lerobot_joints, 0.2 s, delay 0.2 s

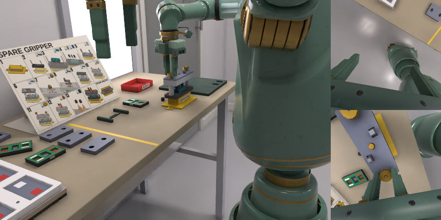R joints 94 61 -87 127 -129 110 -32, 400 -251 127, 0 0 -100, -88 47 0, 24. L joints 16 131 11 125 162 -95 62, 338 334 323, 0 0 -100, 0 -100 0, 110. Torso joints 285. Base. Camera 118 826 400, 26 -90 -35, -96 -26 -4
{"right_j1.pos": 93.7, "right_j2.pos": 61.3, "right_j3.pos": -86.5, "right_j4.pos": 126.8, "right_j5.pos": -128.6, "right_j6.pos": 109.9, "right_j7.pos": -31.9, "right_grip.pos": 22, "left_j1.pos": 15.8, "left_j2.pos": 131.2, "left_j3.pos": 10.8, "left_j4.pos": 125.5, "left_j5.pos": 162.2, "left_j6.pos": -95.4, "left_j7.pos": 61.9, "left_grip.pos": 100, "t1.pos": 285.2, "forward.pos": 0.0, "left.pos": 0.0, "turn_left.pos": 0.0}

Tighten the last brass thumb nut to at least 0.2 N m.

{"right_j1.pos": 88.0, "right_j2.pos": 61.1, "right_j3.pos": -79.9, "right_j4.pos": 127.1, "right_j5.pos": -132.0, "right_j6.pos": 114.0, "right_j7.pos": 19.4, "right_grip.pos": 15, "left_j1.pos": 15.8, "left_j2.pos": 131.3, "left_j3.pos": 10.8, "left_j4.pos": 125.4, "left_j5.pos": 162.3, "left_j6.pos": -95.4, "left_j7.pos": 61.9, "left_grip.pos": 100, "t1.pos": 284.5, "forward.pos": 0.0, "left.pos": 0.1, "turn_left.pos": 0.0}
